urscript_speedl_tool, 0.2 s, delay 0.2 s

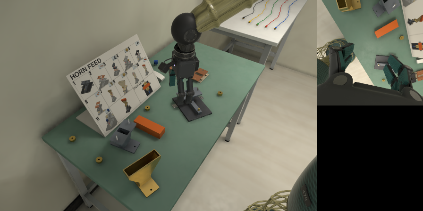R 82 516 591, 0 100 -1, -22 1 98, 90. Base. Camera 781, 1 70 71, 100 -1 0

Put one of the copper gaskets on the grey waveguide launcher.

speedl(in_tool([-0.140, 0.202, 0.111, 0.00, 0.01, -0.43]), a=5)
rq_move(67)
set_base([0.000, 0.000, 0.00])
